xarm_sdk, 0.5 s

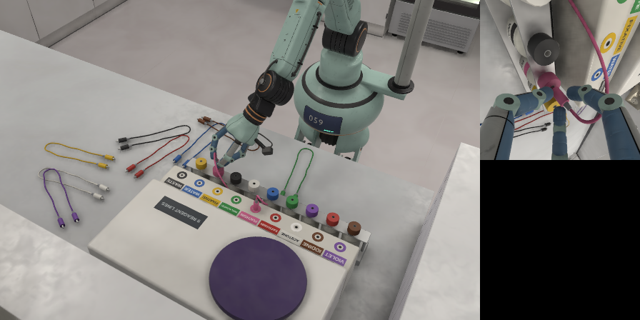R 597 -106 133, 49 -37 -79, 63 -49 61, 22, tips 0 -19 147, 17 9 147, -17 9 147. Base. Camera 1360 392 1027, -62 -35 -70, -50 86 1
arm.set_servo_cartesian([597.3, -106.2, 132.7, 142.4, -0.3, 52.4])
arm.set_gripper_position(132)
arm.move_thumb(0.0, -18.6, 146.9)
arm.move_index(16.6, 9.0, 146.8)
arm.move_middle(-17.3, 9.4, 147.1)
base.move(0.0, 0.0, 0.0)

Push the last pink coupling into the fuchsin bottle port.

arm.set_servo_cartesian([596.4, -104.9, 141.7, 142.4, -0.3, 52.4])
arm.set_gripper_position(140)
arm.move_thumb(0.0, -19.8, 146.9)
arm.move_index(17.1, 8.9, 146.9)
arm.move_middle(-17.5, 9.8, 147.1)
base.move(-0.2, 0.2, 0.0)
